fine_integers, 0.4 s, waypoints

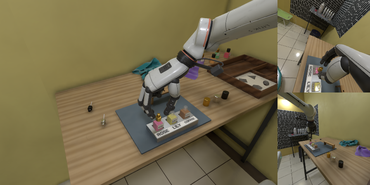R 485 105 114, -1 0 -100, 34 94 0, 32, tips 21 40 177, 33 93 178, 9 94 178, -14 57 94, -30 55 85. Camera 112 348 513, 75 -33 -58, -42 -91 -3
48490,10453,11359,-5392,-30871,0,3154,2082,4028,17677,3339,9262,17806,926,9363,17844,-1356,5730,9368,-3006,5532,8465

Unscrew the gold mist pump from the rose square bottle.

48444,10588,11108,-12643,-28781,-55,3124,2094,4033,17677,3370,9238,17770,926,9345,17837,-1359,5735,9368,-3052,5556,8465
